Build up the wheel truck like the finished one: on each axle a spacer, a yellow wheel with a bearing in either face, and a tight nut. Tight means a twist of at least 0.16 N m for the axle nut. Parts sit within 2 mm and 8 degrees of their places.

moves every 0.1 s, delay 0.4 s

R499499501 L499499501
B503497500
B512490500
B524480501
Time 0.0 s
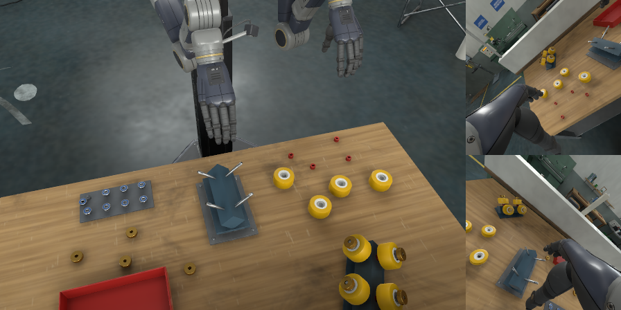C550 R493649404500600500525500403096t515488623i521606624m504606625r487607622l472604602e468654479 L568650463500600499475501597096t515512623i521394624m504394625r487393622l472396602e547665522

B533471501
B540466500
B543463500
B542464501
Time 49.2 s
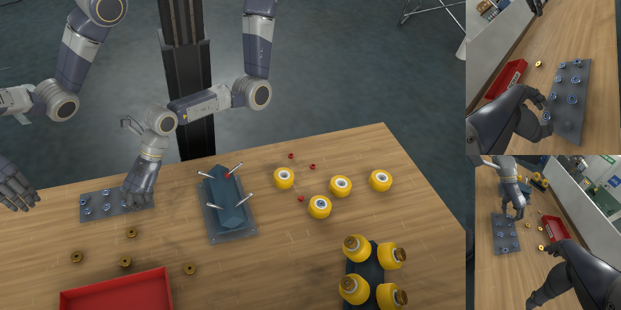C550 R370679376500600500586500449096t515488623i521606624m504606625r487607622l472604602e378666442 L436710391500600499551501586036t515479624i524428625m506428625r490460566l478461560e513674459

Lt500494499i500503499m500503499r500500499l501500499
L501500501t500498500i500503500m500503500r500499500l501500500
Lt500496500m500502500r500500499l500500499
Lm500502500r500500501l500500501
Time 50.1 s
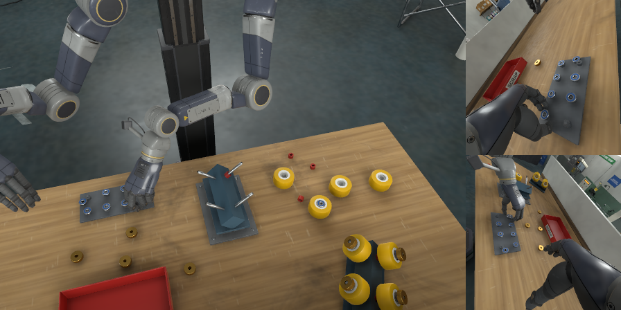C550 R370679376500600500586500449096t515488623i521606624m504606625r487607622l472604602e378666442 L437712391500600499551501586028t515474624i524431625m506431625r490460566l479461560e513674459

Lt500496500i500505500m500505500
Lt500501500i500506500m500499500
Lt500495499i499502499m500502499r500500499
Lt500490497i499502498m500504498r500500497l500500498
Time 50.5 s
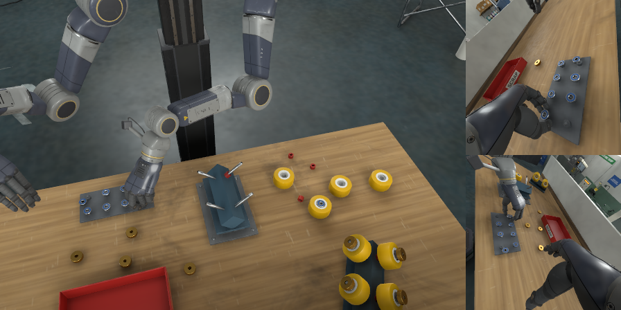C550 R370679376500600500586500449096t515488623i521606624m504606625r487607622l472604602e378666442 L437712391500600499551501586019t515470624i524436625m506436625r490460567l479461560e513674459

Lt501490497l501500497
Li499504499m500505498r500500497
Lt501492498r500500497l501499497
Lr500500497
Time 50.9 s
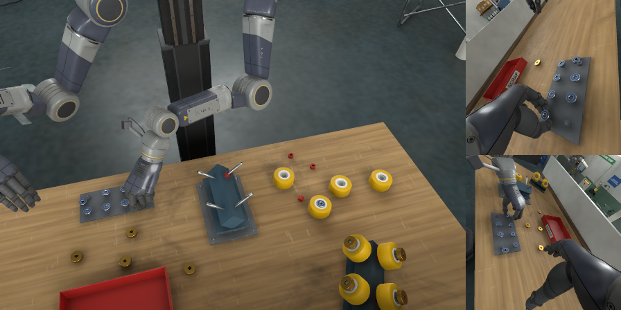C550 R370679376500600500586500449096t515488623i521606624m504606625r487607622l472604602e378666442 L437712391500600499551501586016t515470625i524440626m506438626r490460566l479461559e513674459

Lm499506498r500500497l500500498
Lt501491498r500500497l500500498
Ll500500498
Lt500493498i500503499m500504499
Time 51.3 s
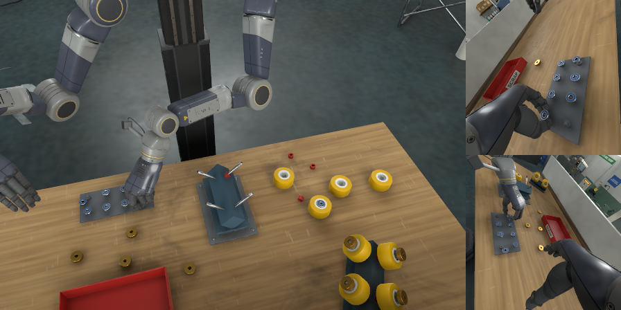C550 R370679376500600500586500449096t515488623i521606624m504606625r487607622l472604602e378666442 L437712391500600499551501586015t515469624i524439625m507438625r490460562l479460556e513674459

Lt500498500i500501500m500501500r500500501l500500501
Lt500501500i500499500m500499500
Lt500502500i500498500m500498500
Lt500503500i500496500m500496500
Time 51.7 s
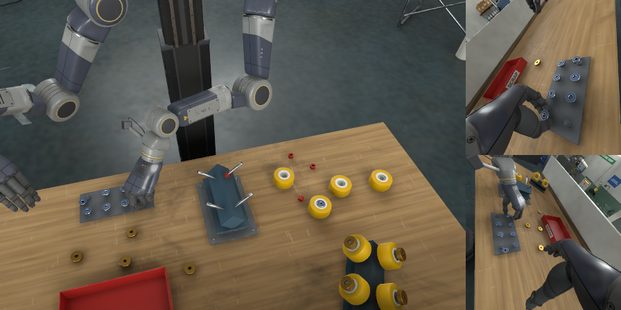C550 R370679376500600500586500449096t515488623i521606624m504606625r487607622l472604602e378666442 L437712391500600499551501586015t515469624i524440625m506439625r490460559l479460553e513674459

Lt500504500i500496500m500496500
Lt500503500i500495500r500500501l500500501
Lr500500502l500501502
Lr500499503l501501503
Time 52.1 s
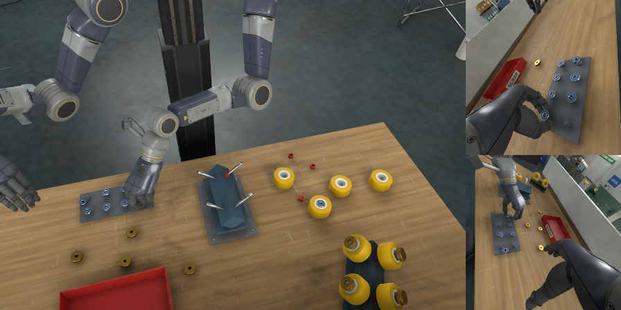C550 R370679376500600500586500449096t515488623i521606624m504606625r487607622l472604602e378666442 L437712391500600499551501586020t515471625i524437625m506436626r490460560l479460554e513674459

Lr500499503
Lr500500503l500500502
L501498501l500500502
L501497501r500500502
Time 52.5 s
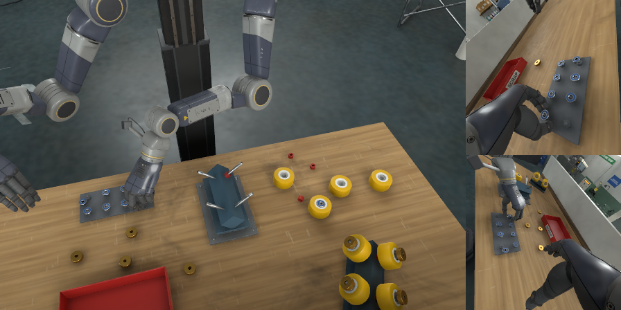C550 R370679376500600500586500449096t515488623i521606624m504606625r487607622l472604602e378666442 L437712391500600499551501586026t515474625i524433625m506433626r490460562l479461556e513674459

hold
Ll500500501
Lt500495500i500505500m500505500
Lt500494500m500506500
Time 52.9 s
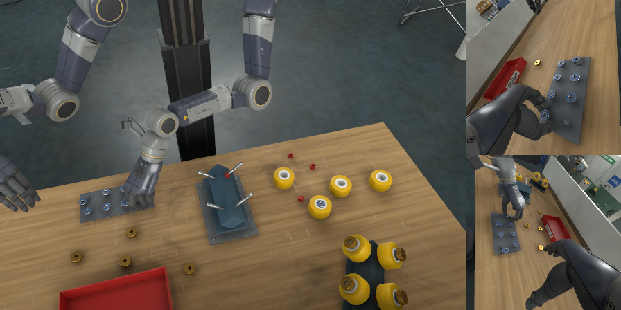C550 R370679376500600500586500449096t515488623i521606624m504606625r487607622l472604602e378666442 L437711391500600499551501586026t515474625i524432626m506433626r490460565l479461559e513674459

Lt500494500i500506500
Lt500495500i500506500m500506500
Lt500500499i500506500m500501500
Lt500497499i499502500m500502499
Lt500491498i499502499m500504498r500500499l500500499
